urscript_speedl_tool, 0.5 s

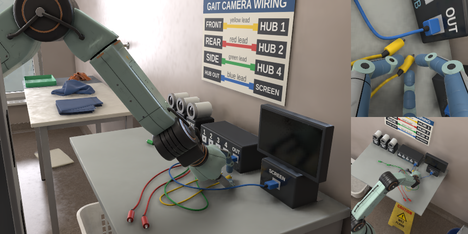R 135 407 798, 54 63 55, 84 -39 -38, 21, tips 0 -18 146, 16 9 147, -16 9 146. Base. Camera 427, 0 29 96, 100 0 0

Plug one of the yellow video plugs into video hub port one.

speedl(in_tool([0.000, 0.000, 0.000, 0.00, 0.00, 0.00]), a=5)
rq_move(234)
set_thumb([0.000, 0.007, -0.004])
set_index([-0.008, -0.005, -0.003])
set_middle([0.008, -0.004, -0.003])
set_base([0.000, 0.000, 0.000])
